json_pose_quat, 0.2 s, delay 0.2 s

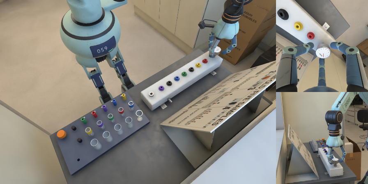R 468 364 80, 0 0 -100, -20 98 0, 53, tips 0 -34 146, 30 17 147, -30 17 147. Base. Camera 746 -203 592, -48 27 -83, 56 83 -5
{"arm": {"position": [0.468, 0.364, 0.080], "rotation": [0.001, -0.102, 0.995, -0.001], "gripper": 0.053, "thumb": [0.000, -0.034, 0.146], "index": [0.030, 0.017, 0.147], "middle": [-0.030, 0.017, 0.147]}, "base": [0.000, 0.000, 0.000]}

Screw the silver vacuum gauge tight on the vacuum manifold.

{"arm": {"position": [0.470, 0.366, 0.080], "rotation": [0.000, -0.517, 0.856, 0.000], "gripper": 0.052, "thumb": [0.000, -0.035, 0.146], "middle": [-0.029, 0.017, 0.147]}}
